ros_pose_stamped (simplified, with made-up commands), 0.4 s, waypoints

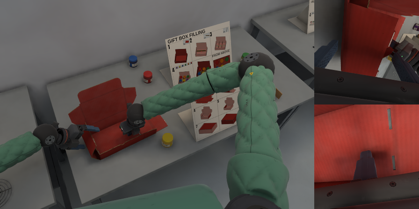R 687 -134 16, 17 17 -97, 21 -97 -13, 0. L 670 52 100, 12 -70 -71, 12 -70 71, 110. Base. Camera 66 -16 1076, 56 -23 -80, -34 -94 4
right_pose: {position: {x: 0.6868, y: -0.1340, z: 0.0163}, orientation: {x: -0.988, y: -0.097, z: -0.094, w: 0.077}}
right_gripper: {position: 0.0000}
left_pose: {position: {x: 0.6703, y: 0.0524, z: 0.1002}, orientation: {x: 0.921, y: 0.080, z: 0.032, w: 0.381}}
left_gripper: {position: 0.1096}
base: {forward: 0.0000, left: 0.0000, turn_left: 0.000}

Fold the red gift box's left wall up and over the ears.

right_pose: {position: {x: 0.6859, y: -0.1336, z: 0.0010}, orientation: {x: -0.988, y: -0.099, z: -0.089, w: 0.081}}
left_pose: {position: {x: 0.6748, y: 0.0319, z: 0.0983}, orientation: {x: 0.922, y: 0.082, z: 0.031, w: 0.378}}
left_gripper: {position: 0.0976}
base: {forward: 0.0000, left: 0.0003, turn_left: 0.000}
